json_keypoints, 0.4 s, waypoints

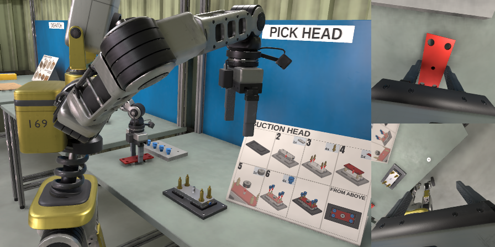R 381 -280 376, 0 0 -100, 0 -100 0, 110. L 199 434 21, 0 0 -100, 42 -91 0, 56. Base. Camera 133 -929 563, 19 94 -27, 98 -19 3
{"right": {"points": [380.4, -280.1, 496.4, 380.6, -215.0, 376.4, 380.4, -345.0, 376.4]}, "left": {"points": [199.1, 434.1, 141.3, 214.9, 400.0, 21.2, 182.9, 468.6, 21.4]}, "base": [0.0, 0.0, 0.000]}

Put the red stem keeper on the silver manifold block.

{"left": {"points": [205.8, 427.6, 208.1, 218.6, 397.6, 88.1, 193.0, 458.0, 88.2]}, "base": [-0.2, 0.0, 0.000]}
